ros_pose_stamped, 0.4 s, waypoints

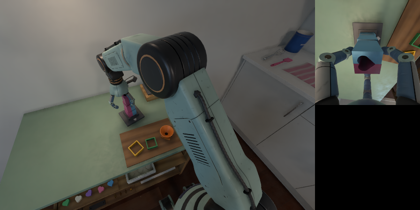R 542 171 142, 1 -3 -100, -97 25 -2, 70, tips 0 -43 147, 37 22 147, -37 21 147. Base. Camera 44 181 667, 60 -25 -76, -38 -92 0
pose: {position: {x: 0.5418, y: 0.1714, z: 0.1424}, orientation: {x: 0.611, y: -0.792, z: 0.014, w: 0.006}}
gripper: {position: 0.0701}
thumb: {thumb_x: 0.0000, thumb_y: -0.0432, thumb_z: 0.1466}
index: {index_x: 0.0375, index_y: 0.0218, index_z: 0.1467}
middle: {middle_x: -0.0370, middle_y: 0.0211, middle_z: 0.1469}
base: {forward: 0.0000, left: 0.0000, turn_left: 0.000}

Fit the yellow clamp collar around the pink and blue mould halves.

pose: {position: {x: 0.5371, y: 0.1723, z: 0.2167}, orientation: {x: 0.611, y: -0.792, z: 0.012, w: 0.003}}
gripper: {position: 0.0803}
thumb: {thumb_x: 0.0000, thumb_y: -0.0482, thumb_z: 0.1466}
index: {index_x: 0.0415, index_y: 0.0238, index_z: 0.1467}
middle: {middle_x: -0.0420, middle_y: 0.0241, middle_z: 0.1469}
base: {forward: -0.0003, left: -0.0005, turn_left: 0.000}
